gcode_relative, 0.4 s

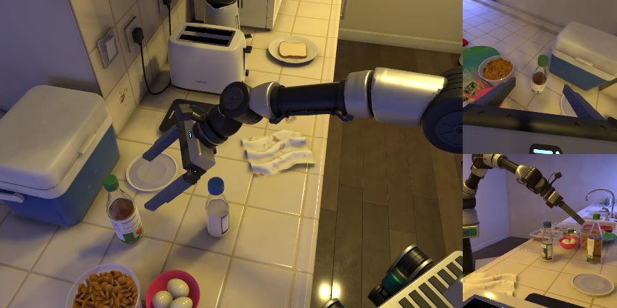R 537 -589 218, 70 -26 -66, -35 -94 0, 128. Camera 639 -72 853, -34 -57 -75, -86 52 -1

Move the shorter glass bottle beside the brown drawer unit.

G91 G1 X-2.6 Y0.2 Z3.2
